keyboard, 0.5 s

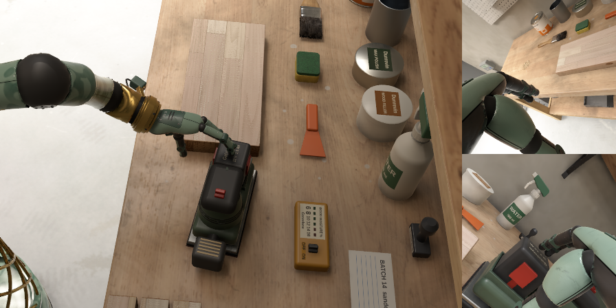R 11 894 651, 48 87 -13, 84 -50 -20, 81, tips 13 -11 103, 17 89 104, 4 89 105. L -294 692 847, 0 100 0, -75 0 -66, 81, tips 13 10 103, 18 -89 104, 3 -89 105. Camera 991, 5 81 58, 100 -6 0

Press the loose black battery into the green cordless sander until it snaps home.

R> a2 f20 w1 x3 L> a2 w1
